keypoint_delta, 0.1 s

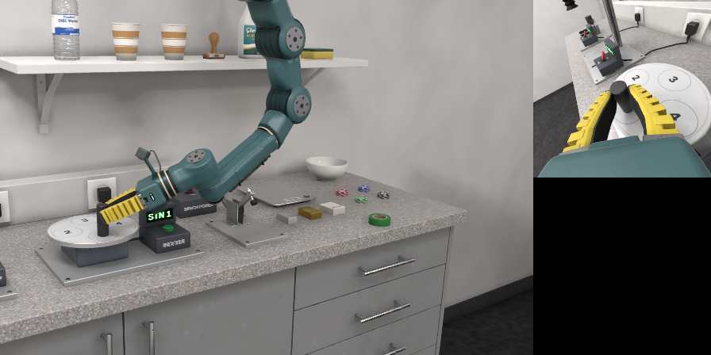R -337 418 1228, -88 42 -22, -24 0 97, 20. Base. Camera 545, 1 25 97, 100 -3 0

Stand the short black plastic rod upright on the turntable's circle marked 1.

R500502500510501460491501538 B500500500
